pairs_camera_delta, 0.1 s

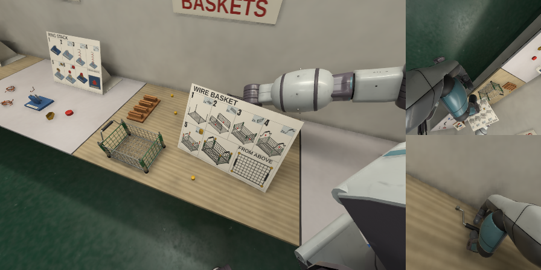R 226 -112 905, -5 61 79, 43 -70 57, 10, tips 24 37 133, 26 80 135, 8 54 93. L -723 190 289, 69 -58 44, -6 -65 -76, 5, tips 24 -40 133, 27 -76 136, 9 -54 93. Base. Head -27 51. Camera 1480, 0 -63 -77

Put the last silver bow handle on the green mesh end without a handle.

R: position x=-1 y=+1 z=+2 thumb thumb_x=+0 thumb_y=-1 thumb_z=+0 index index_x=+0 index_y=+0 index_z=+0 middle middle_x=+1 middle_y=+0 middle_z=+0 | L: position x=+0 y=+0 z=+0 grip=+1 thumb thumb_x=+0 thumb_y=-1 thumb_z=+0 index index_x=+0 index_y=+0 index_z=+0 middle middle_x=+0 middle_y=+0 middle_z=+0 | base forward=+0 left=+0 turn_left=+0.0
